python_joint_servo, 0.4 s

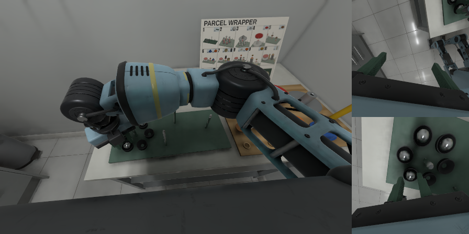R joints 118 -13 -90 84 -93 90 -114, 385 159 55, 0 0 -100, 52 -85 0, 32. L joints 40 95 29 128 -61 115 -163, 304 408 260, 0 0 -100, -48 -88 0, 110. Torso joints 348. Base. Head -5 54. Camera 207 -6 438, 58 -5 -81, -8 -100 0
right.servo_j([2.065, -0.220, -1.571, 1.470, -1.621, 1.572, -1.997])
right.gripper.move(0.032)
left.servo_j([0.693, 1.655, 0.501, 2.233, -1.069, 2.010, -2.851])
left.gripper.move(0.110)
torso.move(0.348)
base.move(0.000, 0.000, 0.000)
head.move(-0.080, 0.949)

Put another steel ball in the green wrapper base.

right.servo_j([2.176, -0.159, -1.452, 1.547, -1.513, 1.684, -1.958])
right.gripper.move(0.035)
left.servo_j([0.692, 1.659, 0.501, 2.233, -1.068, 2.006, -2.851])
